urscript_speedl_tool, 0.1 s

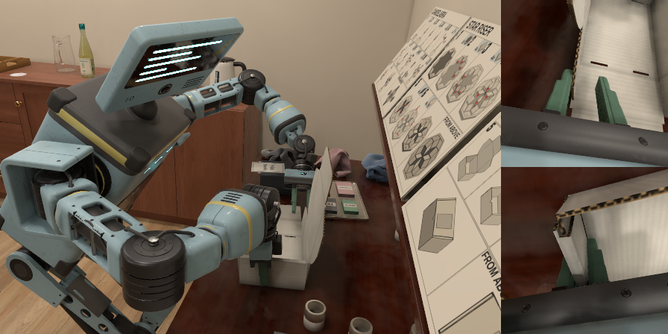R 56 644 743, 10 99 -1, 11 0 99, 9. L 172 613 1007, -8 60 -80, -99 0 10, 31. Base. Camera 669, 2 43 90, 100 -4 0

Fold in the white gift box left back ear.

speedl(in_tool([0.000, 0.000, 0.000, 0.00, 0.00, 0.00]), a=5) # right
rq_move(255) # right
speedl(in_tool([-0.005, 0.043, -0.003, 0.09, -0.16, -0.10]), a=5) # left
rq_move(184) # left
set_base([0.000, 0.000, 0.00])
